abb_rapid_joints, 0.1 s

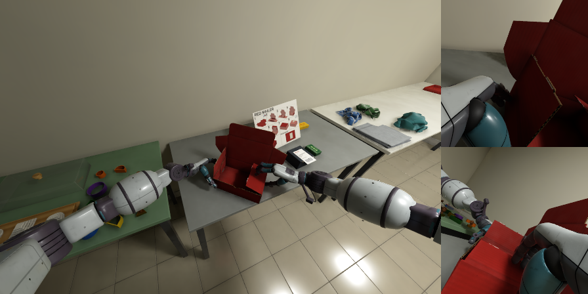R joints 54 64 -71 95 -4 31 63, 623 -225 873, 27 60 -75, 39 65 66, 62, tips 22 15 154, 30 97 154, 5 98 154. L joints 50 41 -60 93 78 -26 36, 679 16 834, -16 -78 -60, -99 16 4, 119, tips 21 22 147, 30 -138 149, 6 -139 150. Torso joints 533. Base. Head 0 42. Camera 157 0 1516, 74 0 -67, 0 -100 0
T_ROB_R: MoveAbsJ [53.7,64.4,-71.5,95.3,-4.1,31.1,62.7], vmax, fine, tool0;
T_ROB_R: g_MoveTo 62.1;
T_ROB_R: Set_thumb [21.5,15.2,153.6];
T_ROB_R: Set_index [29.9,97.1,154.4];
T_ROB_R: Set_middle [5.4,98.2,154.0];
T_ROB_L: MoveAbsJ [50.0,40.7,-59.8,92.5,78.4,-25.6,35.5], vmax, fine, tool0;
T_ROB_L: g_MoveTo 119.0;
T_ROB_L: Set_thumb [21.0,21.9,147.1];
T_ROB_L: Set_index [30.2,-137.7,148.6];
T_ROB_L: Set_middle [5.8,-139.1,149.8];
Set_torso [532.7];
Set_base [0.0,0.0,0.0];
Set_head [-0.1,42.1];

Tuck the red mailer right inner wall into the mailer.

T_ROB_R: MoveAbsJ [53.9,64.3,-71.6,95.2,-4.2,31.2,62.9], vmax, fine, tool0;
T_ROB_R: g_MoveTo 60.9;
T_ROB_R: Set_thumb [21.0,15.6,153.6];
T_ROB_R: Set_index [29.9,97.4,154.5];
T_ROB_R: Set_middle [5.6,98.4,153.9];
T_ROB_L: MoveAbsJ [50.1,40.7,-59.8,92.5,79.0,-25.6,34.7], vmax, fine, tool0;
T_ROB_L: Set_thumb [21.0,22.0,147.1];
T_ROB_L: Set_index [31.4,-136.6,149.1];
T_ROB_L: Set_middle [5.9,-139.2,149.7];
Set_base [0.1,0.0,0.0];
